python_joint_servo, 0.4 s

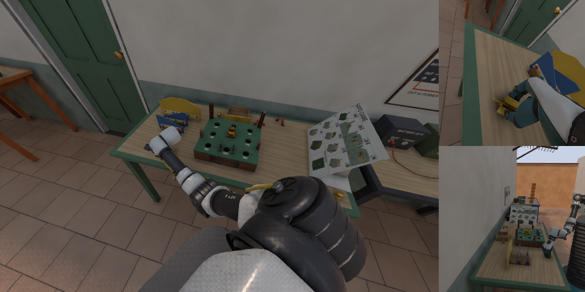R joints 35 1 68 -6 -63 11, 633 -255 22, 0 0 -100, 98 -18 0, 10, tips 15 31 124, 24 57 125, 7 56 125, -10 40 62, -21 40 56. Torso joints 326. Base. Head -46 46. Camera 73 -61 665, 45 -50 -74, -72 -70 4
arm.servo_j([0.607, 0.013, 1.180, -0.111, -1.098, 0.190])
arm.gripper.move(0.010)
arm.move_thumb(0.015, 0.031, 0.124)
arm.move_index(0.024, 0.057, 0.125)
arm.move_middle(0.007, 0.056, 0.125)
arm.move_ring(-0.010, 0.040, 0.062)
arm.move_little(-0.021, 0.040, 0.056)
torso.move(0.326)
base.move(0.000, 0.000, 0.000)
head.move(-0.800, 0.801)

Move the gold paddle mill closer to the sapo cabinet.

arm.servo_j([0.611, 0.014, 1.201, -0.108, -1.123, 0.187])
arm.gripper.move(0.000)
arm.move_thumb(0.017, 0.047, 0.119)
arm.move_index(0.022, 0.047, 0.122)
arm.move_middle(0.006, 0.049, 0.121)
arm.move_ring(-0.010, 0.040, 0.058)
arm.move_little(-0.021, 0.040, 0.054)
